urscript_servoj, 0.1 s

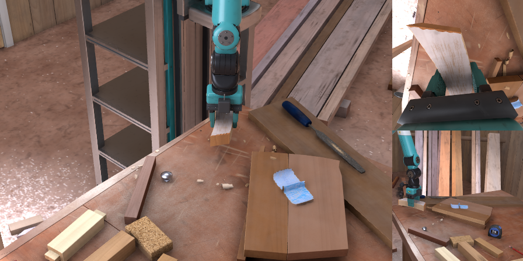R joints 51 46 123 0 11 0, 466 -390 82, 1 0 -100, 78 63 0, 50. Torso joints 830. Camera 1390 -1536 1137, -54 60 -60, 74 67 0
servoj([0.8920, 0.8001, 2.1451, -0.0037, 0.1900, 0.0006])
rq_move(119)
set_torso([0.830])

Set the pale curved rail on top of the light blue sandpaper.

servoj([0.8920, 0.7434, 2.1568, -0.0036, 0.2382, 0.0007])
rq_move(146)
